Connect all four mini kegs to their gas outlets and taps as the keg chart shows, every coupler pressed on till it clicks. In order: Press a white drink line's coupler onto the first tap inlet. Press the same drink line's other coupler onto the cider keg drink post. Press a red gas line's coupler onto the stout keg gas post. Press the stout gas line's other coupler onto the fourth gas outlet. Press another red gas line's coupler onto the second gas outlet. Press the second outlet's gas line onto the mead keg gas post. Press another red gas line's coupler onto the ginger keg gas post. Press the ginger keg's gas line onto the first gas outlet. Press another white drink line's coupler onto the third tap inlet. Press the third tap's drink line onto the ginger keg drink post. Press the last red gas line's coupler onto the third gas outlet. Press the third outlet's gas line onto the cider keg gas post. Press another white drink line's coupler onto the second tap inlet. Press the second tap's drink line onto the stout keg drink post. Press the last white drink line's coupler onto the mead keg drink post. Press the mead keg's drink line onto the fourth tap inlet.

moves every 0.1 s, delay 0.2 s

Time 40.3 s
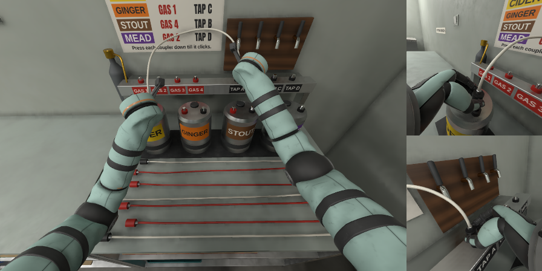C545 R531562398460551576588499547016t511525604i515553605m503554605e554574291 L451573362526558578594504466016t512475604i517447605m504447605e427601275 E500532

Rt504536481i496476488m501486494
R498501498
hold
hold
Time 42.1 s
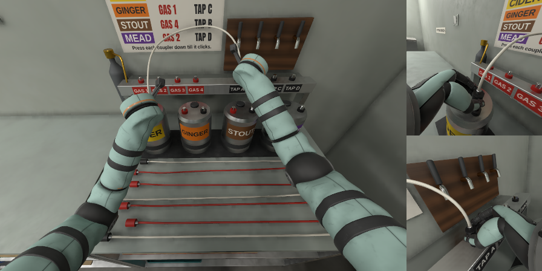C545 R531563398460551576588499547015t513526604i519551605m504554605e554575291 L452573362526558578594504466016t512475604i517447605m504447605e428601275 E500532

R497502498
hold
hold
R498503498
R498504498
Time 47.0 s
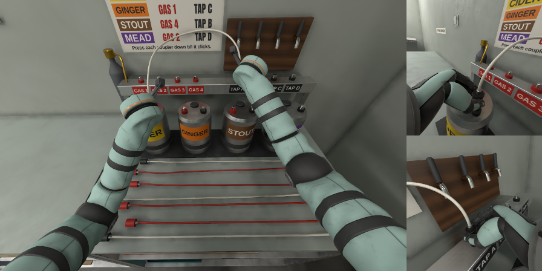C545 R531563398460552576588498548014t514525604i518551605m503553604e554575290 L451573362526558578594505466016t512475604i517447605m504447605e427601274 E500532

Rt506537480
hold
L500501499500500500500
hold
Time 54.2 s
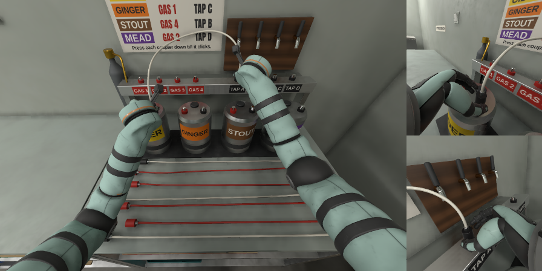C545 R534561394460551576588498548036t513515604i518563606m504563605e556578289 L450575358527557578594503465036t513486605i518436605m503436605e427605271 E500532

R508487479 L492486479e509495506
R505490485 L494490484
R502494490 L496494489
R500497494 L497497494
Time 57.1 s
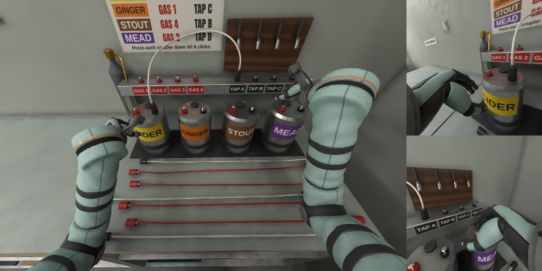C545 R557560346464570562576484563035t513516604i518563606m504563605e568600275 L440583336523579557581517443034t513484605i518437605m503438605e419614259 E500532

R508507484495496494500 L494506495494505506500
R509507487495495493500 L495506495495505506500
R510507488495494492500 L495507495495506506500
R510507489494494491500 L494507495495506506500
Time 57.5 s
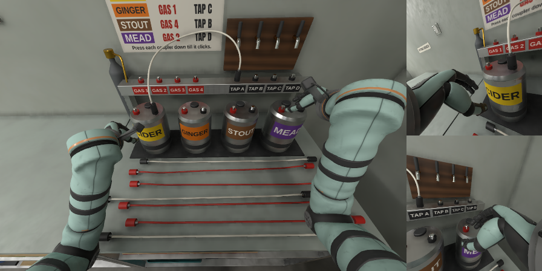C545 R563564339467577555571481568035t513516604i518563606m504563605e572602272 L438586333519585548573520435034t513484605i518437605m503438605e416614257 E500532

R510508490494494491500 L494506495495505506500
R510510491494494492500e530500484 L495506496494505506500e497492511
R510512492494495492500 L496506496494506507500
R511513492495495491500 L495505495495506507500
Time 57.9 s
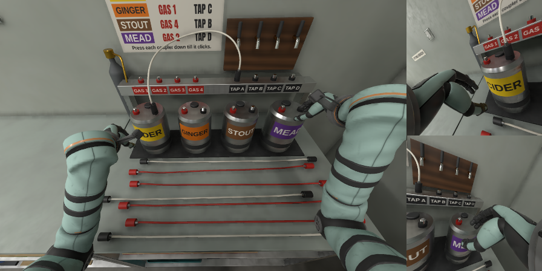C545 R569568336474585546561478576035t513516604i518563606m504563605e580602268 L436589332514590540566522428034t513484605i518437605m503438605e413613257 E500532

R512514493495494491500 L494505495495505506500
R512515494494494492500 L495505496495505506500
R512516495494495492500 L496505496494506506500
R512517496495495492500 L496506497494506506500
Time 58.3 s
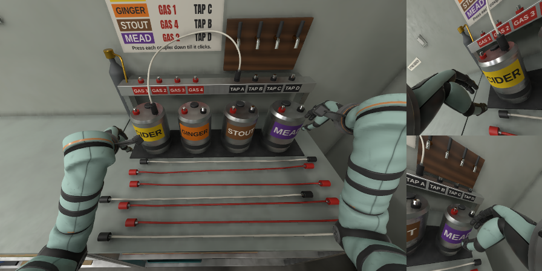C545 R576575334482591537551476582035t513516604i518563606m504563605e588603262 L434591330507595532557522421034t513484605i518437605m503438605e410612256 E500532

R512517497495494492500 L496506498495505506500
R512517497495494491500 L496506497495505506500
R512517497495495491500 L496507497495505506500
R511518497494495492500 L496508497495506506500
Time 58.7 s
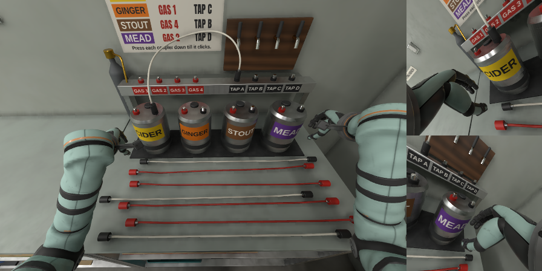C545 R583584333491595529541477588035t513516604i518563606m504563605e593604255 L432594329500597523547521414034t513484605i518437605m503438605e408612256 E500532

R510519497494494492500 L497508497494506506500
R509518498495494491500 L497508498494505506500
R508518499495495491500 L497509498495505506500
R507518499495495492500 L496510498495505506500
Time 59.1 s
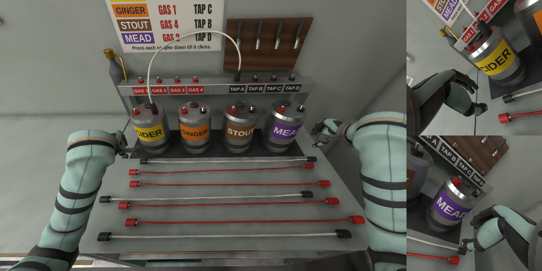C545 R590593332502598521530480593035t513516604i518563606m504563605e598605250 L431597328491598515538518409034t513484605i518437605m503438605e406611256 E500532

R506517498495494492500 L497510497495506506500
R505517498495494492500 L497511497495506506500e497491511
R505517498495495492500 L496514498495505506500
R505517497495495491500 L496517498494505506500
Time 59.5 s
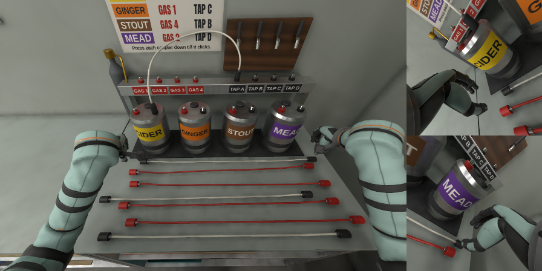C545 R594601332514598514520484597035t513516604i518563606m504563605e600604246 L430601328482598509528514405034t513484605i518437605m503438605e402609255 E500532

R505517498495494491500 L497518498494506506500
R503517498495494492500 L498518498495506506500
R502519498495495492500 L497519499495505506500
R502519499495495492500 L497520499495505506500
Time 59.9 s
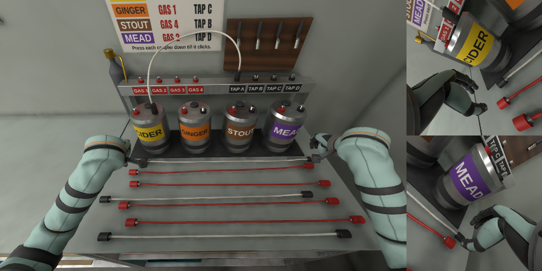C545 R598609332526596508509489599035t513516604i518563606m504563605e602604243 L429608328472596502519508402034t513484605i518437605m503438605e398608254 E500532

R502519499495494492500 L497520500495505506500
R502517498496495492500 L498518500496505505500
R501514498496496493500 L498516500496504504500
R500509499497497496500 L498511499497503503500e507494515
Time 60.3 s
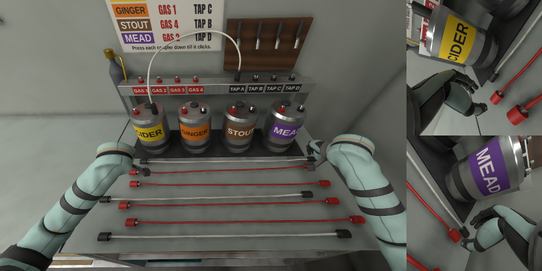C545 R600618332537593504500496600035t513516604i518563606m504563605e603604241 L428616328463593498511502401034t513484605i518437605m503438605e395606253 E500532

R499505499498498498500 L498507499498502502500
hold
R498500498
hold
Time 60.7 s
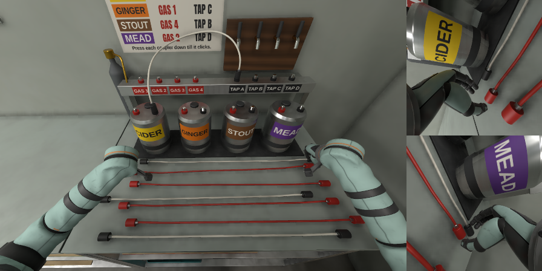C545 R602622332543590501496500600035t513516604i518563606m504563605e604604240 L428621328458591496506498400034t513484605i518437605m503438605e393605254 E500532

hold
R497502499 L498505499
R497504499 L499509499500501499500
R497508499 L499512499
R497511499 L499515499501501499500
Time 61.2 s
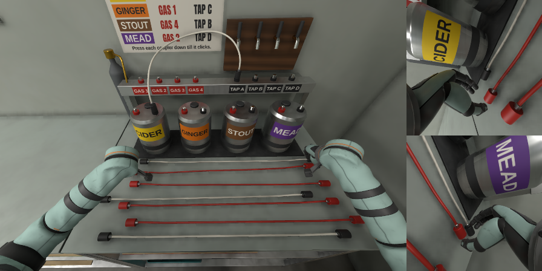C545 R601622332543590501496500600035t513516604i518563606m504563605e604604240 L428622328458591496506498400034t513484605i518437605m503438605e393605253 E500532

R498511499500500499500 L500516500501502499500
R498510499 L500515500
R498509499 L499512499500501500500
R498506499 L499507499
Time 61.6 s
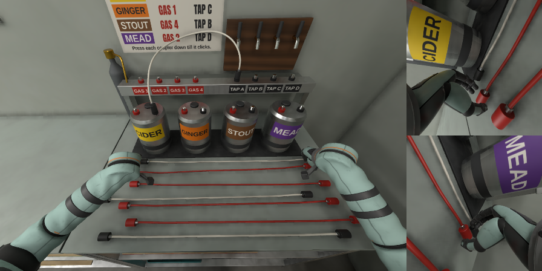C545 R601627332544590501496500600035t513516604i518563606m504563605e603605239 L428628329459591497504499400034t513484605i518437605m503438605e391605252 E500532

R498503499 L499504499
hold
hold
hold
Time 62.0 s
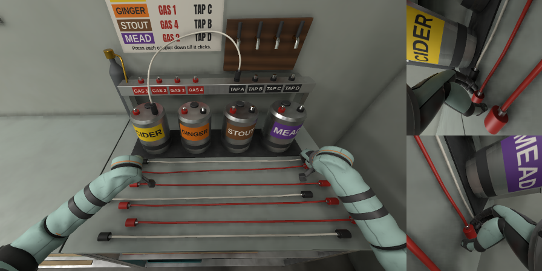C545 R601629333544590502496500600035t513516604i518563606m504563605e602606239 L428630329458591498503499400034t513484605i517437605m503438605e391605252 E500532

hold
hold
hold
Li501499501
hold
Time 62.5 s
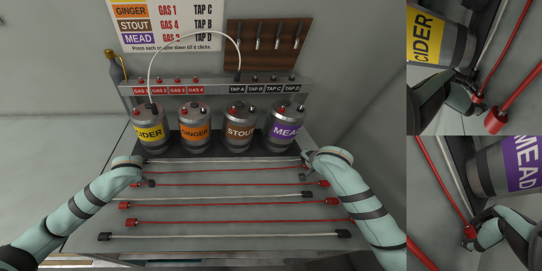C545 R601629333544590502496500600035t513516604i518562606m504563605e602606239 L428630329458591498503499400033t513484605i517438605m503438605e391605252 E500532

hold
R498500499t500505500i500494500m500496501 L496502498t500495500i501505500m500505500
R498501499 L494502498i501506500
Ri500494500m500496500 Lt500495500i500507499m500505500
Rt500504500i500494500m500494500 L497502498t500496500i500507499m500505500
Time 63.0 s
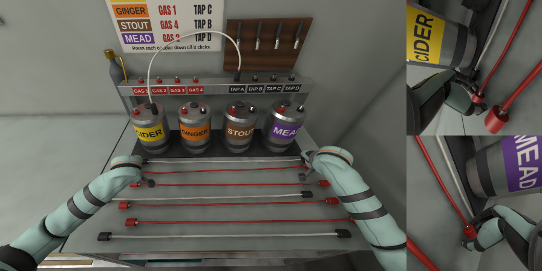C545 R601630333543590502496500600028t513519604i518558606m504560606e602606239 L428630329459591498503499400027t513481605i518440606m504441605e391604251 E500532

Rt500504500i500494500 Lt500496500i500506500m500505500
Rt500504500i500494500m500495500 Lt499496500m500505500
Rt500499500i500499500m500494500 Lt499499500i500501500m500500499
Ri500499499m500494500 Lt501485495i499509496m500504498
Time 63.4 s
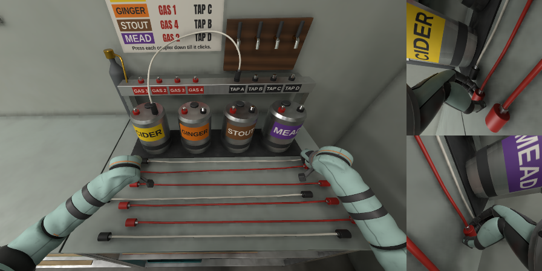C545 R601630333543590502496500600020t513522605i518554606m504555606e602606239 L427630329459591498503499400020t513478605i518445606m503446606e391604251 E500532

Rt500510497i500491497m500498498 Lt503471488i499518492m500509496
Rt502527491i499482493m500495496 Lt505463481i499524489m500513495
Rt504538482i499475488m500490494 L498501499t503471487i500519492m501510496
Rt505539480i498474487m500488494 Lt502476490i500517494m501509497
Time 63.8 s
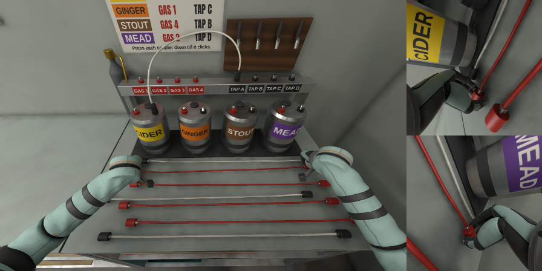C545 R601630333544590501496500600018t513522604i518551605m503553605e602606239 L427630329459591498503499400015t513475604i517447605m503446605e391604251 E500532

Rt504533485i499477490m501490496 Li499516494
Rt503527489i499480492m501492497 Lt503473488i497518493m500510496
Lt503469485i497520491m500512495
Lt503473488i498518493m500510496
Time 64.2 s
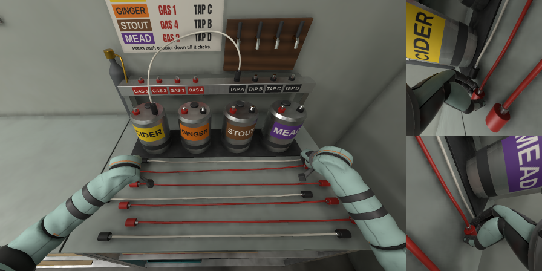C545 R601630333544590501496500600016t513524604i517552606m503553605e602606239 L427630329459591498503499400016t513475604i519447605m504446605e391604251 E500532

Lt502476490i501517494m500509497
Li503517494m501507497
Lt500476490
R499499498
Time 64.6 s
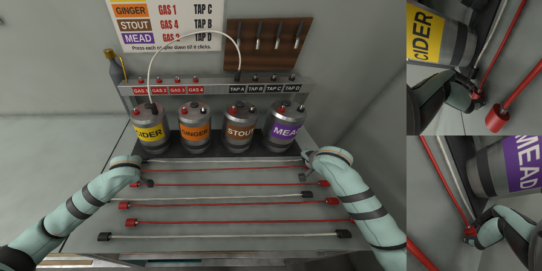C545 R601630333544590502496500600016t513524604i514552606m503552605e602606239 L427630329459591497503499400016t515475604i517446605m503447605e391604251 E500532

R498494498501501501500 L499496498501500498500
R497488498502502503500 L501489498501499497500
R495480498503503505500t502527489i503478491 L503481498502497496500
R493474499503504506500 L505475498503497494500e518501519
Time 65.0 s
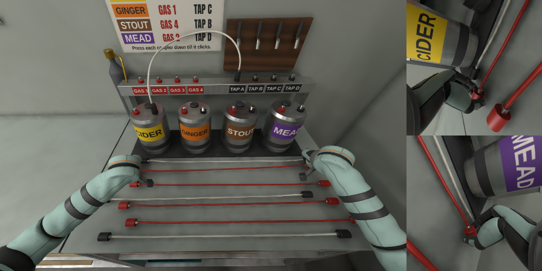C545 R601627333542591502498498600016t513524604i514552606m503552605e603606239 L428627329460592498504499400016t514475604i517446605m504446605e391604251 E500532

R491475499504504507500 L504475498504497492500t501474489i500518493m500510496
R490477499505504508500 L503478499505496491500t501475489
R490480499505505508500 L503482500505495491500t501476490i500517493m500509496
R490484498504505508500 L504485500504495491500
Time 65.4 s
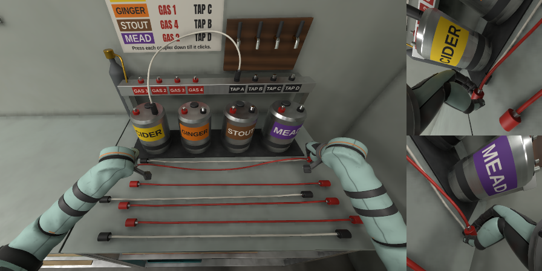C545 R598617333532595506504492600016t513524604i513552605m503552605e602605241 L431617329471596502509505401016t513474604i517446605m504446605e393605252 E500532

R489486499505505509500 L504488500505495491500
R489486499505506509500t501527489i504478490m501493497 L504489500505495491500
R488487498505505509500 L504490501505496491500
R488490498505505509500 L505491501505496490500
